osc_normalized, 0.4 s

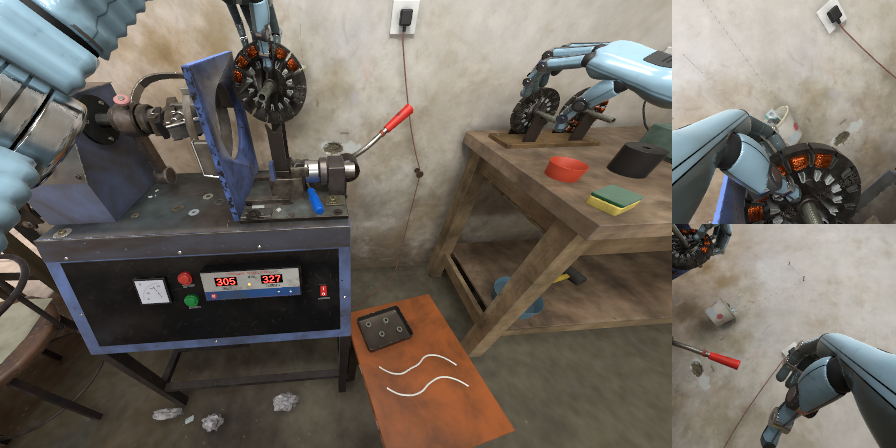R 622 -429 1111, 59 0 -80, 72 45 53, 70, tips 16 46 128, 25 132 128, 7 133 127, -11 133 122, -27 136 106. L 762 86 1172, 9 -1 -100, -99 10 -9, 16, tips 17 -70 128, 25 -104 127, 6 -102 127, -11 -102 122, -28 -103 106. Camera 179 -6 1227, 76 -6 -65, -7 -100 0

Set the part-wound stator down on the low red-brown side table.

[0.004, 0.006, 0.000, 0.000, 0.000, 0.000, -0.30, 0.000, 0.000, 0.000, 0.000, 0.000, 0.000, 0.000, 0.000, 0.000, 0.000, 0.000, 0.000, 0.000, 0.000, 0.000, -0.029, -0.238, 0.002, 0.019, 0.055, -0.035, 0.97, 0.000, 0.000, 0.000, 0.000, 0.000, 0.000, 0.000, 0.000, 0.000, 0.000, 0.000, 0.000, 0.000, 0.000, 0.000]
